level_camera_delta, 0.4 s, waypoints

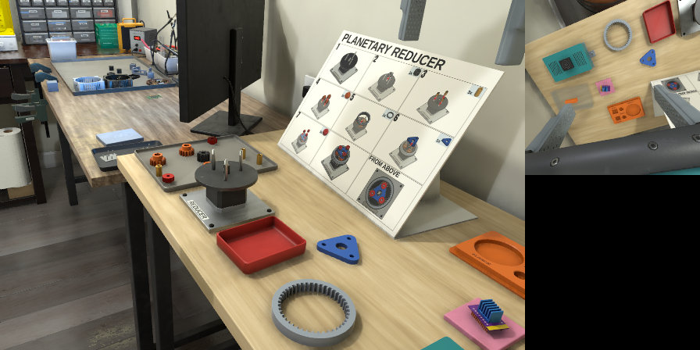R 180 53 420, 0 100 0, -41 0 91, 110. Camera 394, 2 43 90, 100 -5 0

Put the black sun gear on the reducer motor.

R468524549500516500447
